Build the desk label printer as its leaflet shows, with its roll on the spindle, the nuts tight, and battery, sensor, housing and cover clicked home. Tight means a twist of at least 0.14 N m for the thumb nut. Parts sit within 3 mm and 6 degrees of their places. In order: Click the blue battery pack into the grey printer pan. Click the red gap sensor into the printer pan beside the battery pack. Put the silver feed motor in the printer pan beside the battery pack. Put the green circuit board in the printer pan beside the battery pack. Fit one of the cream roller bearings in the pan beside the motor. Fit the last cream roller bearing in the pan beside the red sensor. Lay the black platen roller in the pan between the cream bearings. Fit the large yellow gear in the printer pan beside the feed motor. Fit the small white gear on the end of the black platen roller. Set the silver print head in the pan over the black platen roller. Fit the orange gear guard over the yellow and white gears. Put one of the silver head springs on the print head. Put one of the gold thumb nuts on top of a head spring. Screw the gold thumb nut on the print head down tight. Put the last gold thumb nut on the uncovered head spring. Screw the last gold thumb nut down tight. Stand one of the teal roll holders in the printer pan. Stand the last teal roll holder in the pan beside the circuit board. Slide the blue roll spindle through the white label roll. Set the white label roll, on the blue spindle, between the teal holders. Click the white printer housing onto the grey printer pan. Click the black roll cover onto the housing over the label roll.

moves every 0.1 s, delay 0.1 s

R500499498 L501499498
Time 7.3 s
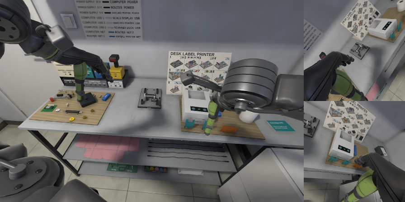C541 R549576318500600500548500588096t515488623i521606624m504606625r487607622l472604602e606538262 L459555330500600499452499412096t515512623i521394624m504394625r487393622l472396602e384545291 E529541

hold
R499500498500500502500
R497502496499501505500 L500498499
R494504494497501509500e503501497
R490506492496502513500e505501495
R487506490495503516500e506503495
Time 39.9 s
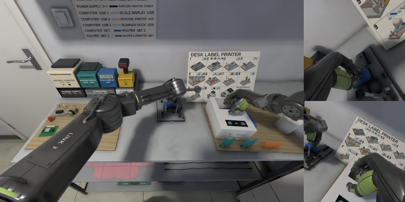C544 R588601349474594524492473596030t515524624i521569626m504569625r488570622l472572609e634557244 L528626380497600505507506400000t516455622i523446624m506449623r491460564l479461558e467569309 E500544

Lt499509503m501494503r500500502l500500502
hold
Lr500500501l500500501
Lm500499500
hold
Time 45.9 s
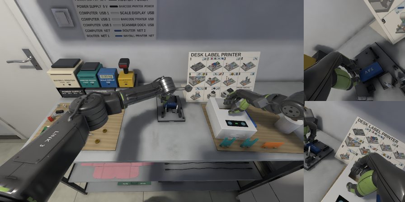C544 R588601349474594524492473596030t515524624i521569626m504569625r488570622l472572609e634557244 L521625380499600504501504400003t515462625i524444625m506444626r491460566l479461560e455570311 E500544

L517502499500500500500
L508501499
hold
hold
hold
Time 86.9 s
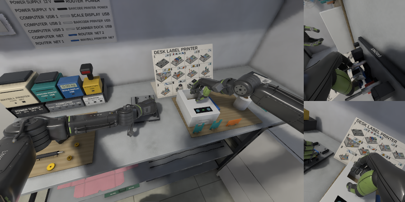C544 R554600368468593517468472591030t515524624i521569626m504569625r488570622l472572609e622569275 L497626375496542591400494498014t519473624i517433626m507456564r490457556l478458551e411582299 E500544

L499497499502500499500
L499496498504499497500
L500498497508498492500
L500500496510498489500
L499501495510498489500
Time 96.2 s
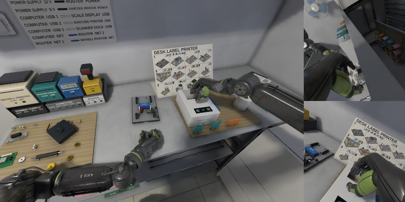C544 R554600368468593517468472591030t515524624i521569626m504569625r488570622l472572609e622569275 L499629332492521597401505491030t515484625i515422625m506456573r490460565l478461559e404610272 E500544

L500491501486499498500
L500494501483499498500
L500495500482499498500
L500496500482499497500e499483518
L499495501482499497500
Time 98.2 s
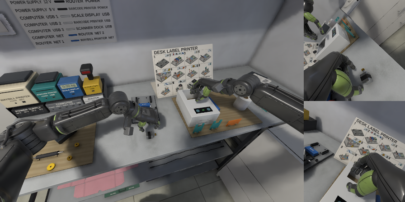C544 R554601368468593517468472591030t515524624i521569626m504569625r488570622l472572609e622569275 L498625333499600506402500478030t515485625i515422625m506456574r490460566l478461559e407584296 E500544

L499499499
hold
hold
L499504499500501500500
L498509499500502500500
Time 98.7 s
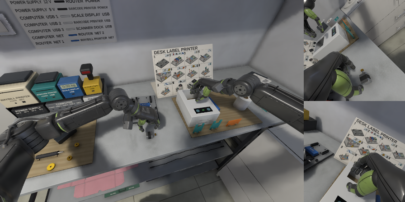C544 R554601368468593517468472591030t515524624i521569626m504569625r488570622l472572609e622569275 L498625333499600500402499478030t515485625i515422625m506456574r490460566l478461559e408584297 E500544

L498515500500503500500
L498517500501503500500
L499514499e500503499
L499508499
hold
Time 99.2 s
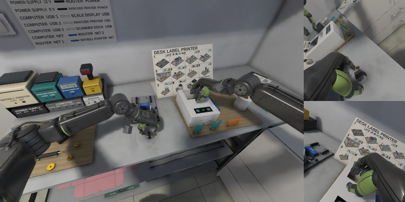C544 R554601368468593517468472591030t515524624i521569626m504569625r488570622l472572609e622569275 L498632333499600500402499482030t515485625i515422625m506456574r490460566l478461559e408586296 E500544

L499500499
Lt500494500i500505500
hold
hold
Lt500495500i500504500
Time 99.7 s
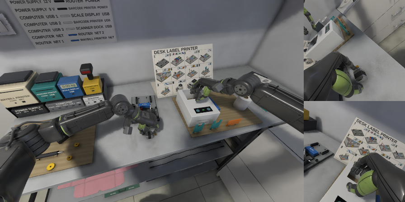C544 R554600368468593517468472591030t515524624i521569626m504569625r488570622l472572609e622569275 L498633334499600500402499482025t515481625i515425625m506456574r490460566l478461559e408586296 E500544

Lt500495500i500504500
Li500504500
Lt500495500i500504500
Lt500495499i500504500
Lt500500499i500502500
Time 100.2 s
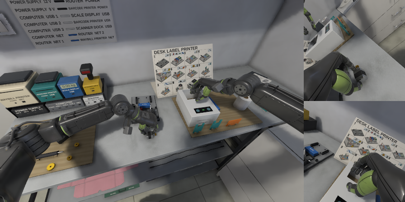C544 R554600368468593517468472591030t515524624i521569626m504569625r488570622l472572609e622569275 L498633334499600500402499482017t515475625i515430625m506456574r490460566l478461559e408586296 E500544

Lt501489497i501511498m500500499r500500499l501500499
Lt502477493i503522493m500500497r500500497l501500497
Lt503468489i504530489
Lm500500497r500500497
Li505529489m500500497r500500497l501499498
L499495499m500500497l501499498
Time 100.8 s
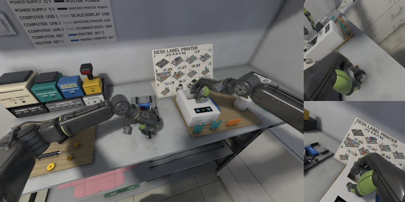C544 R554600368468593517468472591030t515524624i521569626m504569625r488570622l472572609e622569275 L498633334499600500402499482013t515472624i514432625m506456571r490460563l479461556e408586296 E500544

L499490500m500500497r500500497l500499498
L499482504
L499476510499500499500m500500497r500499497l500500498
L499471520498501498500
L499470528498501497500m500500497l500499498
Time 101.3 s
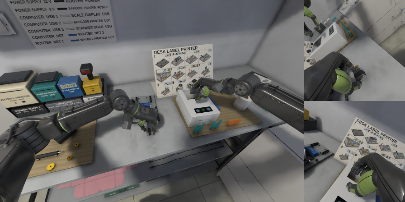C544 R554600368468593517468472591030t515524624i521569626m504569625r488570622l472572609e622569275 L498628335499600500402499482013t515472624i515432625m506456567r491460559l479460554e409583298 E500544

L499470537498501497500m500499498r499499498
L498472541498502497500
L498472543498502497500
L498472542498501497500r500498499l500499499
L499474539498501497500
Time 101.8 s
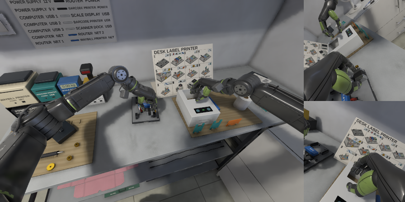C544 R554600368468593517468472591030t515524624i521569626m504569625r488570622l472572609e622569275 L497613354504600496401503485014t515472624i515432625m506455563r490458556l478459552e419575305 E500544

L499479535499501497500
L499489527499501498500
L498501519499500499500
L498514510500500499500
L498523503
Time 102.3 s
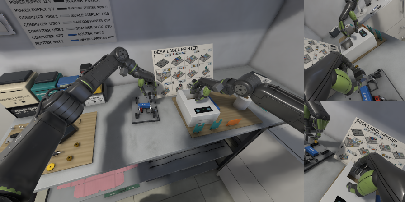C544 R554600368468593517468472591030t515524624i521569626m504569625r488570622l472572609e622569274 L498603373509599492401508487014t515472624i515432625m506455563r490457556l478458551e436567312 E500544

L498528500
L499528499
L499525498
L499521498
L499515498
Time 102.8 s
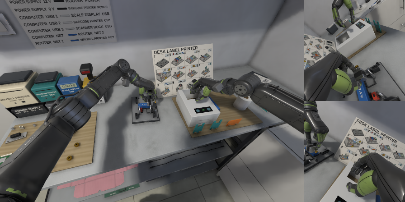C544 R554600367468593517468472591030t515524624i521569626m504569625r488570622l472572609e622569275 L497618375510599492401508487014t515472624i515432625m506455563r490457556l478458551e440573311 E500544

L499509498
hold
hold
hold
hold
hold
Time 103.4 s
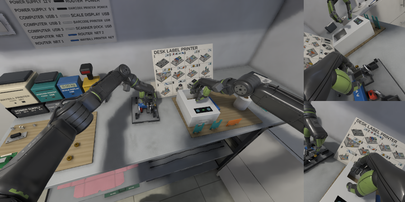C544 R554600368468593517468472591030t515524624i521569626m504569625r488570622l472572609e622569275 L497623375510599492401508487014t515472624i515432625m506455563r490457556l478458551e441575310 E500544

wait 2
L499499497
L499501496499500500500e501497501
L498503496
L498502496499501499500
L499503495
L499503495499501500500
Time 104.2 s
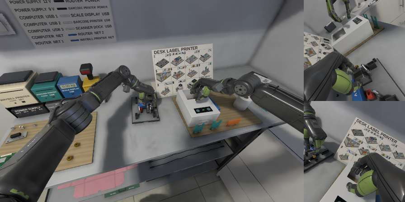C544 R554600368468593517468472591030t515524624i521569626m504569625r488570622l472572609e622569275 L497625374510599490401509487014t515472624i515432625m506455563r490457556l478458551e440575310 E500544

L498503497
L499503498
L499502498
L497500498t502470488i505530488
L497499498500500502500
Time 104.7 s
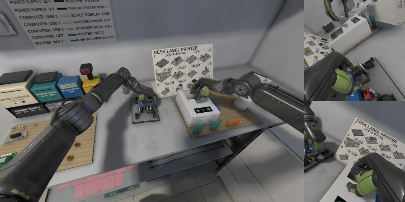C544 R554600368468593517468472591030t515524624i521569626m504569625r488570622l472572609e622569275 L497627374510599489401508488014t515472624i515432625m506455563r490457556l478458551e441576310 E500544

L500499498499501506500
L501500498499501508500
L501501499500500506500t504472490
L500501499502500503500
L499501498505501502500t505471489
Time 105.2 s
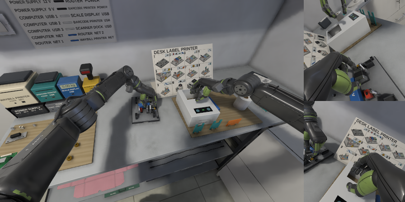C544 R554600368468593517468472591030t515524624i521569626m504569625r488570622l472572609e622569275 L497627374501599489401500488013t514472624i520432626m506455563r490457556l478458551e444573311 E500544

L499502497507501501500
L499503496506500501500
L499504496504500501500
L499499499500500500500t506470489
L499498499
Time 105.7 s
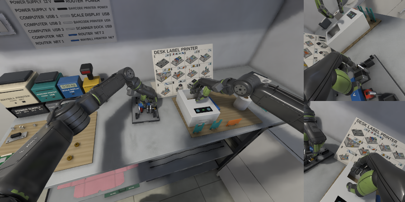C544 R554600368468593517468472591030t515524624i521569626m504569625r488570622l472572609e622569275 L498627374500600498401499488013t514472624i520432625m506455563r490457556l478458551e438576310 E500544

L499499498
hold
hold
Lt507470488
L499499498502500500500
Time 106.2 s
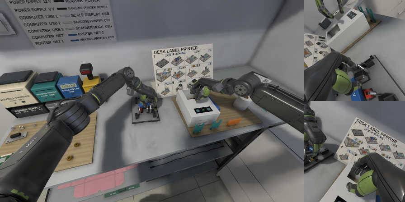C544 R554600368468593517468472591030t515524624i521569626m504569625r488570622l472572609e622569275 L497627374500600497401499489013t515472624i520432625m506455563r490457556l478458551e438576310 E500544

L499498497503498500500
L499497497503496500500
L499496497504495499500
L499496497504494499500
L499496497504493499500
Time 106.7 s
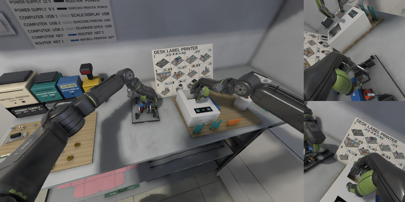C544 R554600367468593517468472591030t515524624i521569626m504569625r488570622l472572609e622569274 L497627373500600502401500484014t517472624i520432625m506455563r490457556l478458551e433577308 E500544

L500497498504494499500t507470488
L500497498
hold
hold
L499499499500502499500
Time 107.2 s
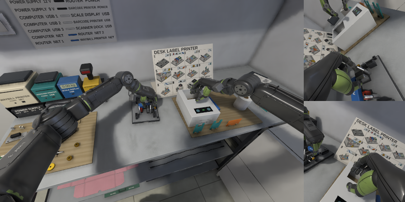C544 R554600367468593517468472591030t515524624i521569626m504569625r488570622l472572609e622569274 L498626373500600507403502476014t518472624i520432625m506455563r490457556l478458551e428579307 E500544

L499499499500503498500
L500499499499503498500
L500500500499503499500
hold
hold
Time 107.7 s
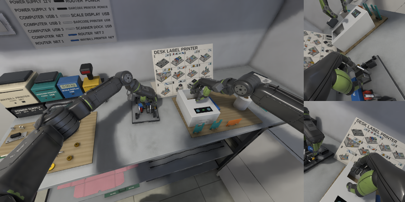C544 R554600367468593517468472591030t515524624i521569626m504569625r488570622l472572609e622569274 L498626373503600506402504480014t519472624i520432625m506455563r490457556l478458551e430579307 E500544

hold
hold
hold
L499498499500502500500
L499498499500504500500
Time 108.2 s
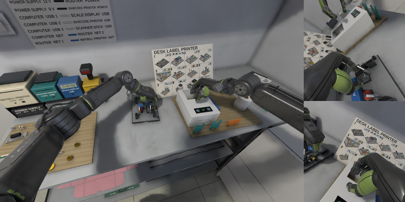C544 R554600368468593517468472591030t515524624i521569626m504569625r488570622l472572609e622569275 L498627374503600506402504481014t521472624i520432625m506455563r490457556l478458551e430579307 E500544

L499499500500505501500
L499499500500505501500
hold
hold
hold
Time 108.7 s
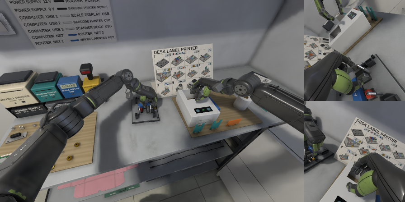C544 R554600368468593517468472591030t515524624i521569626m504569625r488570622l472572609e622569275 L498627374502600506401503488014t521472624i520432625m506455563r490457556l478458551e433578308 E500544

hold
hold
L499499499
hold
L499499499
hold
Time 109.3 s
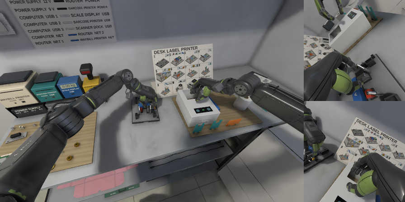C544 R554600368468593517468472591030t515524624i521569626m504569625r488570622l472572609e622569275 L497627374502600506401503488014t521472624i520432625m506455563r490457556l478458551e433578308 E500544

hold
L499498499501500500500
L499498499502501501500
L499499499503501502500
L499499499503501502500t502470489i500530487
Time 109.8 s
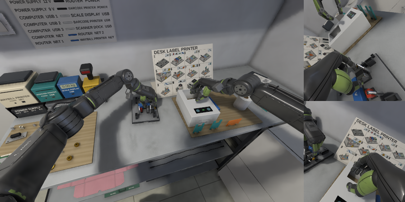C544 R554600368468593517468472591030t515524624i521569626m504569625r488570622l472572609e622569275 L497627374501600507401502489014t521472624i520432625m506455563r490457556l478458551e432578308 E500544

L499500499
L499502499
L499505499t500470489i504528489
L498507499
L499499499
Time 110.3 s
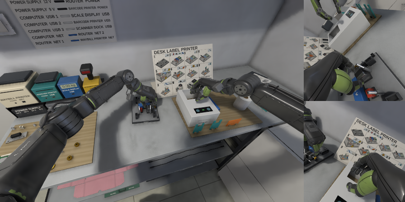C544 R554600368468593517468472591030t515524624i521569626m504569625r488570622l472572609e622569275 L498627375500600510401501489013t523472624i515433625m506455563r490457556l478458551e432578308 E500544

Lt498470489i503529489
hold
L499499498
hold
hold
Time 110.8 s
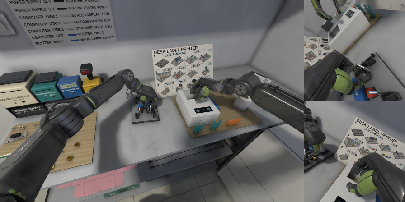C544 R554600368468593517468472591030t515524624i521569626m504569625r488570622l472572609e622569275 L497627375499600509401500489014t521472624i516432625m506455563r490457556l478458551e432578308 E500544

Lt498473490i504527489m500500499
Lt497476492i503524491
Lt497479493i501522492
L498498499t499481494i498521493
Lt501482495i501519494
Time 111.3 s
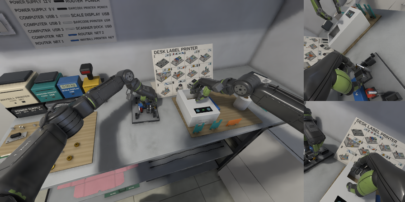C544 R554600368468593517468472591030t515524624i521569626m504569625r488570622l472572609e622569275 L497627375499600509401500489014t517473624i516432625m506455562r490457556l478458551e432578308 E500544

Lt501483495
Li503517495
Lt500483496i502517495
Lt500481495i502519494
Lt501479494i503520493
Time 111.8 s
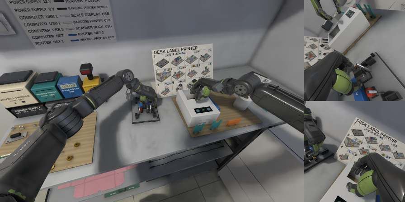C544 R554600368468593517468472591030t515524624i521569626m504569625r488570622l472572609e622569275 L497627375499600509401500489015t517473625i515432625m506455562r490457556l478458551e432578308 E500544

Li503521493
L500499498499501500500
L500498498498503499500
L500498498497503499500t501478494
L500499497496502500500
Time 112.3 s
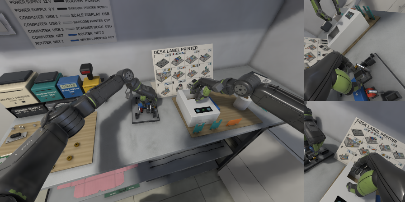C544 R554600368468593517468472591030t515524624i521569626m504569625r488570622l472572609e622569275 L497627374500600507400501492014t517473625i515432625m506455562r490457556l478458551e433578308 E500544

L500499496497501500500
L500499496497500500500
hold
Lt500478493
hold
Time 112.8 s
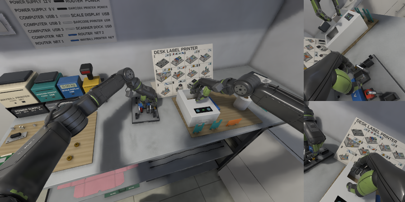C544 R554600368468593517468472591030t515524624i521569626m504569625r488570622l472572609e622569275 L498627373500600502400500493014t516473625i515432625m506455562r490457556l478458551e436577309 E500544

hold
hold
hold
L500499499
hold
hold
